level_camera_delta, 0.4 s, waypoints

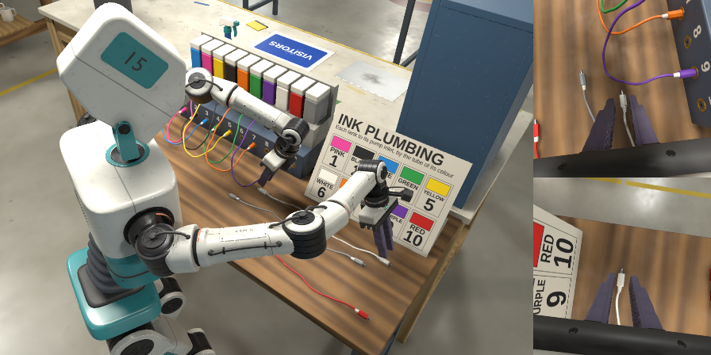R 368 1015 795, 30 93 -23, -62 0 -79, 25. L 29 1003 1058, -30 93 23, 62 0 79, 24. Base. Camera 1071, 2 69 73, 100 -3 0

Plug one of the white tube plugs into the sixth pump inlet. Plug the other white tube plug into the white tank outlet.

R500499500 L498512501500500500500 B500500500
